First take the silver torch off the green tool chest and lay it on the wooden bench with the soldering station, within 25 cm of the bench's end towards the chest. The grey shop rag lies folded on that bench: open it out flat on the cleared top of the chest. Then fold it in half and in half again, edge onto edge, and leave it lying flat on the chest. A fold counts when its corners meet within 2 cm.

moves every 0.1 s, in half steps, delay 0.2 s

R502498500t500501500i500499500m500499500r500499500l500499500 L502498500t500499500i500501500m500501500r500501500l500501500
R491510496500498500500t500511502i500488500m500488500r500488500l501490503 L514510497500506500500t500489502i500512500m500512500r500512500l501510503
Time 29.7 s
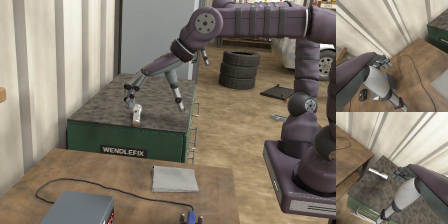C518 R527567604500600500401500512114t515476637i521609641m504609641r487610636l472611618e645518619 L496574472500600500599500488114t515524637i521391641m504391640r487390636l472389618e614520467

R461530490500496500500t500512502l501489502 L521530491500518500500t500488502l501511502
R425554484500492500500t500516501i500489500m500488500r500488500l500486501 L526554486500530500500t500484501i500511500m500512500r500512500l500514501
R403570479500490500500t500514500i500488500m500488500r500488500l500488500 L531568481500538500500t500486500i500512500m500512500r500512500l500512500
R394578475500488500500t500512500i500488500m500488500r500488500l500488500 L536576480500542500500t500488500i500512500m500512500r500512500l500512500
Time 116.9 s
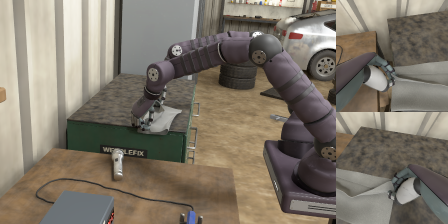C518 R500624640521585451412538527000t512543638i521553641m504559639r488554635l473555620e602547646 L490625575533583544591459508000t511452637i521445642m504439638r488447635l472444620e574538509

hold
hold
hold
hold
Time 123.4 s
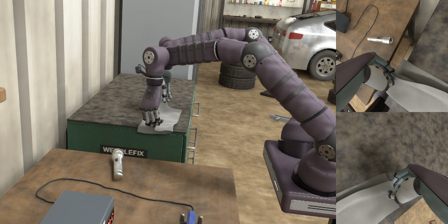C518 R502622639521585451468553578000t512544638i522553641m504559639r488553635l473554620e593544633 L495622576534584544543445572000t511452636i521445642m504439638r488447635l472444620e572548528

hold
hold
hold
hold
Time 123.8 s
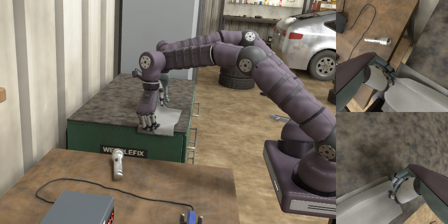C518 R501625639521585451468553578000t512544638i522553641m504559639r488553635l473554620e591546633 L493625576534583544543445572000t511452636i521445642m504439638r488447635l472444620e571550529

R502498498
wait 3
R500496500t504502499i499495498r500501500l500501501 L499496496t506491496i499512494r500499500l500499500
R499492504t503491501i499503499m500504501r499507501l500508501 L496494493t505506501i499503497m500497501r500493501l500493501
R497490507t503477502i499512499m500509501r500512500l500513500 L496494491t504526503i499491499m500493502r500487501l500490501
R495490507t503473502i500516500m500510501r500512500l500516500 L495492489t504533504i499486500m500492502r500488501l500490500
R497492507t500480500r500511500 L496492491t503531502i500485500m500493501r500490500l500491499
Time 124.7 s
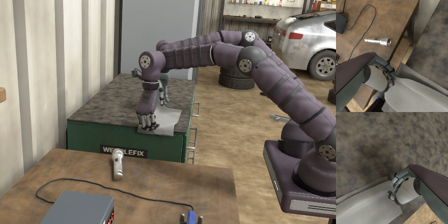C518 R500624639521585451468553578004t514539639i521555640m504561640r487557636l473559621e591546633 L492624576533584544543445572000t511454636i521445641m504438639r488443635l472439621e570550529

R497492507i500505500l500506500 L493492489t501513500i500493500m500497500l500493499
R497492507r500503500 L495494489t500503500r500497500l500496500
R497488507 L495488489i500501500
R498476511 L497468484500506502500
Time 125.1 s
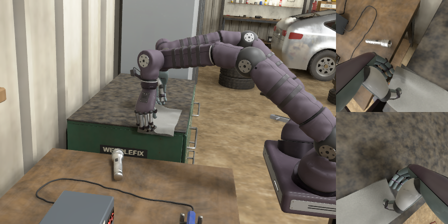C518 R499623641521585451468553578039t515515639i521569641m504569641r487570636l473573621e590547633 L491623574533584544543445572042t516487639i521430641m504430640r488431636l472428620e570551528

R501462514502496502500 L498444480501514506500t500499500
R504446520503492503500 L500436480503526512500
R507438523503488505500 L500444484502534516500
R510446524504484507500 L502460491502540518500
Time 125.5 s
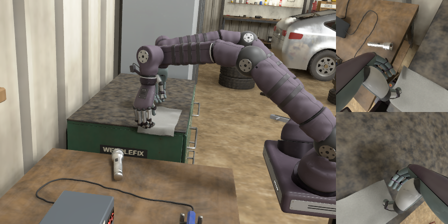C518 R499619643521585452467553578040t515514639i521569640m504569641r488570636l473573621e589547633 L490618572534584542547446569041t515486640i521431641m504430640r488430636l472427621e570550527

R510460524506480509500 L503476495502544520500
R511472522507476511500 L504484499504544520500
R513478520509474512500 L503486497504544520500
R513478522509474512500 L502486500504544520500
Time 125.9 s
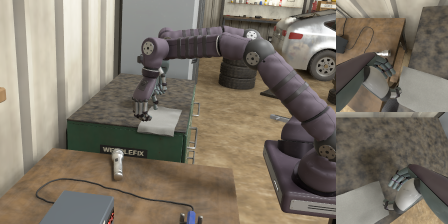C518 R500611648522587456457549576040t515514639i521569640m504569641r488570636l473573621e592545633 L490611570534587535568451555040t515486640i521431641m504430640r488430636l472427621e574543523

R513480520509474512500 L504488499502544520500
R513478520507474513500 L502488500502544520500
R513480520507474513500 L503488497504542520500
R515478519507474513500e532488515 L503488497504542520500
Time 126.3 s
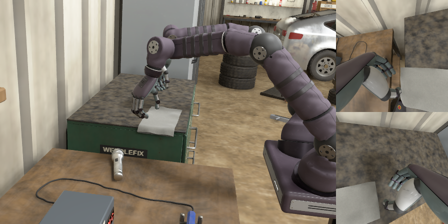C518 R502608653522591465441541569040t515514639i521569640m504569641r488570636l473573621e599541635 L490610570532591527586460531040t515486640i521431641m504430640r488430636l472427621e578537518

R513480520507474513500 L503488497504542520500
R513480522507474513500 L503488497504544520500
R513480522507474513500 L503488497504544520500
R515482519507474513500 L506488499504544520500
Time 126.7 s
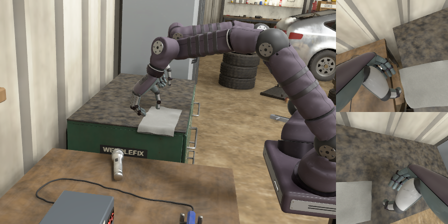C518 R504605656520593471430535562040t515514639i521569640m504569641r488570636l473573621e603539636 L490608570529593523594468510040t515486640i521431641m504430640r488430636l472427621e580534514

R517484519507474513500 L506490501502542520500
R517488521507474513500 L507492503502544520500
R517490519507474513500 L507496505504544520500
R517492519509474512500 L509498502504544520500
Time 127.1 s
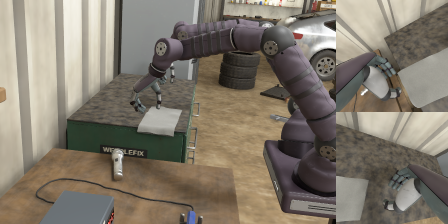C518 R506603661517596478418527551040t515514639i521569640m504569641r488570636l473573621e608536638 L490607570523596517597480484040t515486640i521431641m504430640r488430636l472427621e582531508

R516492517509474512500 L509498504504542520500
R517492519507474513500 L509498504504542520500
R517492519507474513500 L510498506504544518500
R517492519507474513500 L510500506504544518500
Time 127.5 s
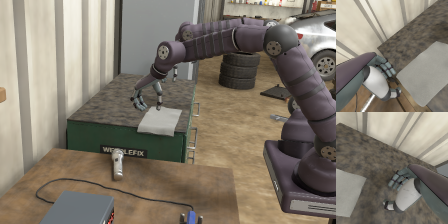C518 R508602665513598485410518539040t515514639i521569640m504569641r488570636l473573621e614534638 L491607571516598514591491459040t515486640i521431641m504430640r488430636l472427621e582530503

R517492519507474513500 L509498504504544520500
R518492518507474513500 L509498504504544520500
R518492518507474513500 L509498504504544520500
R518490518507474513500 L509498504504544518500
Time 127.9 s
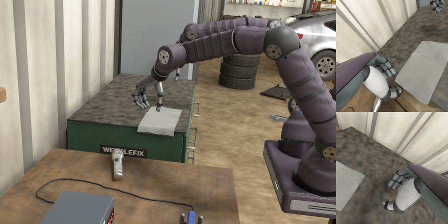C518 R510601668508599491404510525040t515514639i521569640m504569641r488570636l473573621e618533639 L492607572508599513578501437040t515486640i521431641m504430640r488430636l472427621e581531497

R517492519507474513500 L509500504504542518500
R517492519507474513500 L509500504504542518500
R517492519507476511500 L509500504504540518500e472528459
R516492517507478511500 L507498503504538518500e473528461
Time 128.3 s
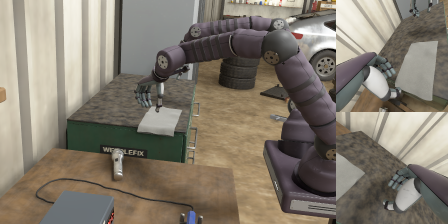C518 R513600673501600497400501508040t515514639i521569640m504569641r488570636l473573621e624532641 L493607573500599514556511418040t515486640i521431641m504430640r488430636l472427621e577534489

R513492513506482509500 L506498501503532516500
R510494508504488507500 L504498499502522510500
hold
hold
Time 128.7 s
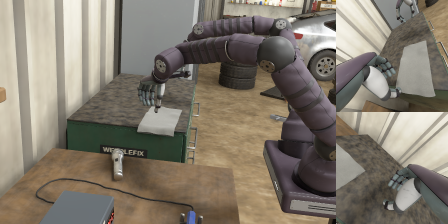C518 R514599676495600500400495496040t515514639i521569640m504569641r488570636l473573621e626532642 L493607574494599516537517409040t515486640i521431641m504430640r488430636l472427621e573537483

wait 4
R503498497
hold
hold
L503506493511508502500
L502516489519516504500
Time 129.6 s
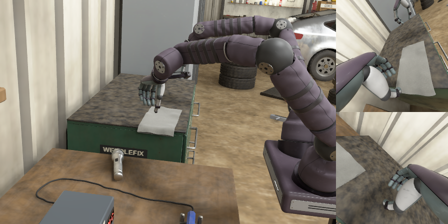C518 R515599676495600500400495496040t515514639i521569640m504569641r488570636l473573621e627532642 L493607574494599516536517408040t515486640i521431641m504430640r488430636l472427621e573538483

L500526484528524504500
L500528484532528505500
L500528484536530504500
L500528482536530506500
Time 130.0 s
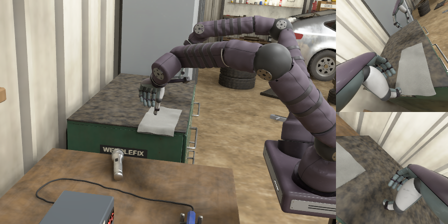C518 R515599676495600500400495496040t515514639i521569640m504569641r488570636l473573621e627532642 L493609574494597525528525408040t515486640i521431641m504430640r488430636l472427621e570542477

L500528482536528506500
L500530482536528506500
L498540484538528504500
L497552486537528502500
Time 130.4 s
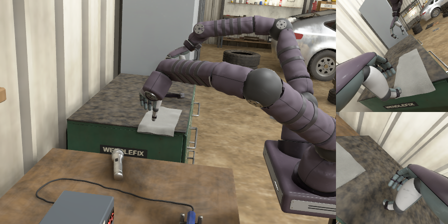C518 R515599676495600500400495496040t515514639i521569640m504569641r488570636l473573621e627532642 L493614572496590544511544411040t515486640i521431641m504430640r488430636l472427621e562558465

L497568488535526500500
L501576494533522499500
L504570507524516499500
L505556521516510498500
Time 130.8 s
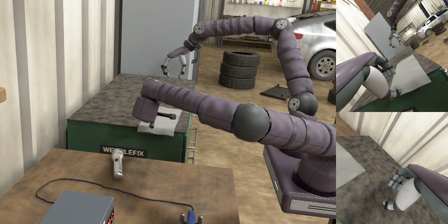C518 R515599676495600500400495496040t515514639i521569640m504569641r488570636l473573621e627532642 L493622571503578562497562422040t515486640i521431641m504430640r488430636l472427621e556580458

L505532532
L505514532
L505502521
L504498509
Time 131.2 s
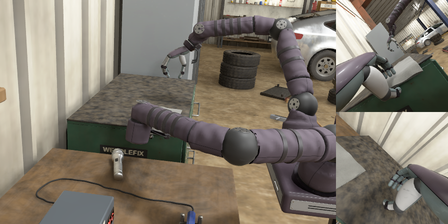C518 R515599676495600500400495496040t515514639i521569640m504569641r488570636l473573621e627532642 L493632575509570570492571430040t515486640i521431641m504430640r488430636l472427621e552595461

hold
hold
hold
hold
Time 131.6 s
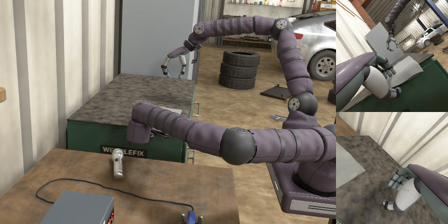C518 R515599676495600500400495496040t515514639i521569640m504569641r488570636l473573621e627532642 L494632577509571570492571430040t515486640i521431641m504430640r488430636l472427621e551595462

L502496500t500495500i500505500m500504500r500505500l500505500
L502492498
L502488498t500495500i500505500m500504500r500505500l500505500
L501486496t500496500i500505500m500504500r500505500l500505500
L501486494t500496500i500505500m500504500r500505500l500505500
L502484491t500496500i500505500m500504500r500505500l500505500
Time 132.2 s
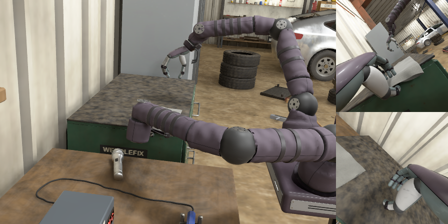C518 R515599676495600500400495496040t515514639i521569640m504569641r488570636l473573621e627532642 L494631577509571570492571430030t515481640i521436641m504435640r488436636l472433621e551594461

L502484491t500495500i500505500m500504500r500505500l500505500
L503484493t500495500i500505500m500504500r500505500l500505500
L501486494t500495500i500505500m500504500r500505500l500505500
L501488496t500494500i500505500m500504501r500505500l500505500
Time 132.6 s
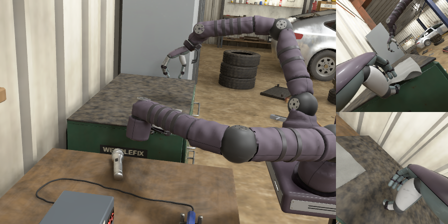C518 R515599676495600500400495496040t515514639i521569640m504569641r488570636l473573621e627532642 L494629575509571570492571430020t515476640i521443641m504440640r488442636l472440621e552593461

L502488498t500494500i500506500m500504501r500505500l500505500
Lt500494500i500506500m500505500r500505500l500505500
L502492500t500494499i500506499m500506499r500505500l500505500
L502494500t500493499i500507499m500506499r500505500l500505500
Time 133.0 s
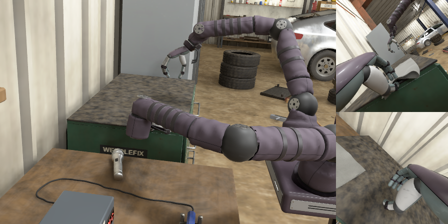C518 R515599676495600500400495496040t515514639i521569640m504569641r488570636l473573621e627532642 L493627575509571570492571430008t515470640i521449641m504445641r488449636l472446621e552592460

Lt500493499i500507499m500506499r500505500l500505500
Lt500498499i500502499m500505500r500505500l500505500
Lm500506500
Lm500506499
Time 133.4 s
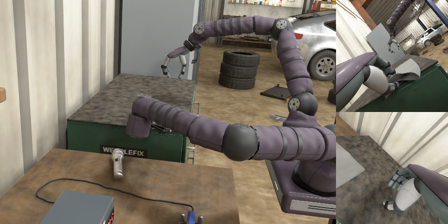C518 R515599676495600500400495496040t515514639i521569640m504569641r488570636l473573621e627532642 L493626575509571570492571430003t515470641i522452642m504451641r487456636l472453621e552592461

Lt500496499i499503499m500501499
Lt501488497i499507498m500502498
Lt502480494i498510496m500504497
Lt502475492i498513494m500507496
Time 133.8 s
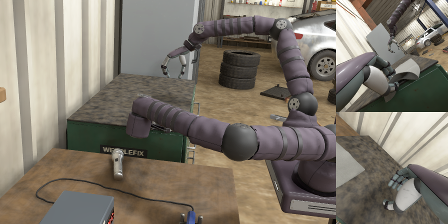C518 R515599676495600500400495496040t515514639i521569640m504569641r488570636l473573621e627532642 L493626575509571570492571430002t515470640i521452641m504453641r487458636l472455621e552592461

hold
hold
L502498500
L502498502m501508496
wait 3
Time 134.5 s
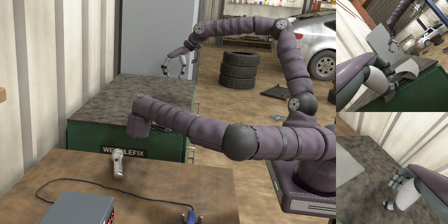C518 R515599676495600500400495496040t515514639i521569640m504569641r488570636l473573621e627532642 L494626575509571570492571430001t515468640i521452641m504452641r487458636l472455621e552592461

L505476511492500502500
L505456523484500503500
L511432549472500504500
R504498499 L513426567464498504500
L514422583458496505500
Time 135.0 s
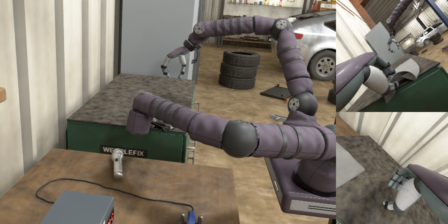C518 R515599676495600500400495496040t515514639i521569640m504569641r488570636l473573621e627532642 L494623578508574567491567426001t515468640i521453641m504452642r487458636l472455621e552584464

L516426591456494506500
L515438595456494506500
L516456599454492506500
L516478601454490504500
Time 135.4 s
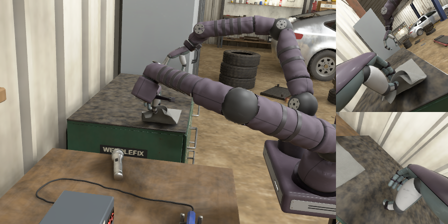C518 R515599676495600500400495496040t515514639i521569640m504569641r488570636l473573621e627532642 L496613589506587550491550414001t515468640i521453641m504452641r487458636l472455621e553569477

L517498603454490504500i498513494
L517520603460488503500
L516538601468488503500
L517550595474488504500
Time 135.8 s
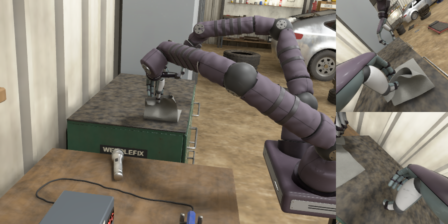C518 R515599676495600500400495496040t515514639i521569640m504569641r488570636l473573621e627532642 L498609607502598522495522403001t515468640i521453641m504452641r487458636l472455621e558558507

L516554589480490502500
L514552581484492502500
L512546571488492501500
L511536557
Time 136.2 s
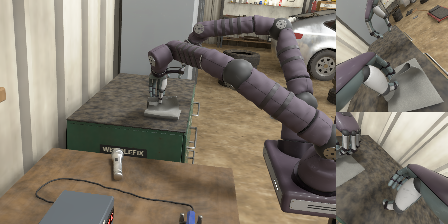C518 R515599676495600500400495496040t515514639i521569640m504569641r488570636l473573621e627532642 L500615621500600508501508400001t514469640i521453641m504452641r487458636l472455621e560561523

L509526541496496501500
L505514523
L505506511
hold
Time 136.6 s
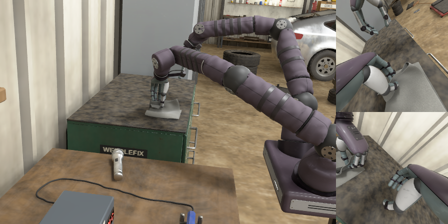C518 R515599676495600500400495496040t515514639i521569640m504569641r488570636l473573621e627532642 L502623632500600502504502400001t514468640i521453641m504452642r487458636l472455621e564569538

L504500499
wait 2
L503500497500498500500
L503498497t502480493i499509495m500506496r500497500l500497500
L502496502t501496498i500495499m500493499r500490500l500489501
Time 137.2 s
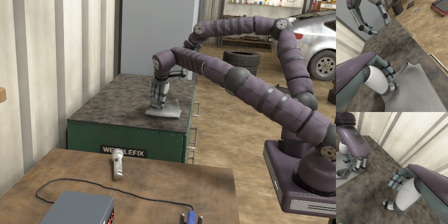C518 R515599676495600500400495496040t515514639i521569640m504569641r488570636l473573621e627532642 L502623633500600502505502400001t514468640i521453641m504452642r487458636l472455621e564570539

L503496503t501515499i500480499m500479499r499477501l499477501
L503496505t501523500i499479500m500483499r499475501l500476500
L503494503t500523500i500479500m500482499r501484499l501484499
L503494503t500511500m500491500r501489499l501491499
